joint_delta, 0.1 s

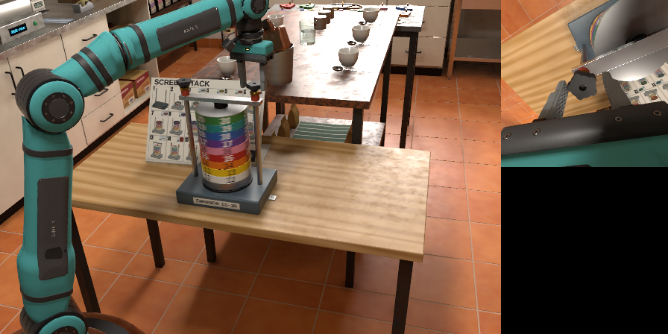R joints 6 9 74 0 97 -24, 731 -76 371, 0 0 -100, -30 95 0, 54. Base. Camera -164 -1085 876, 57 66 -49, 74 -67 -6

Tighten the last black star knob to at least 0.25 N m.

R501499501501500129500
